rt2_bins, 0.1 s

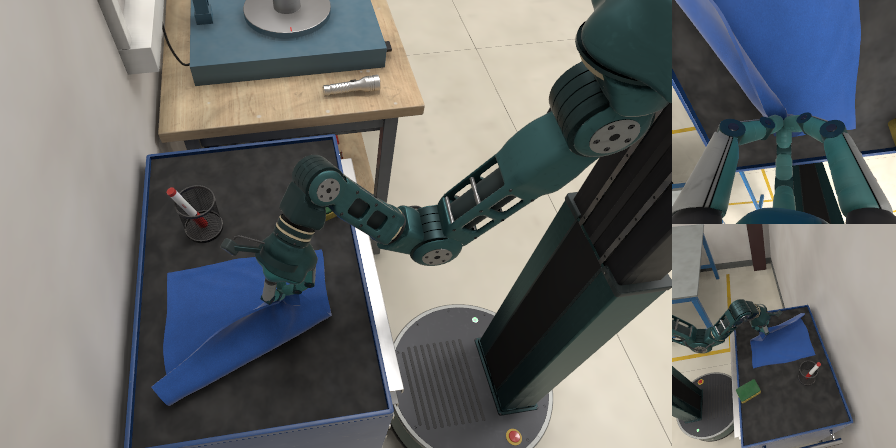R 534 25 110, 13 2 -99, -66 -75 -10, 0, tips 0 -10 150, 7 4 149, -4 2 147. Camera 508 458 927, -9 -56 -82, -99 15 0

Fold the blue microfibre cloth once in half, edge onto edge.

0 128 127 129 128 128 128 218 128 128 128 128 128 128 128 128 128
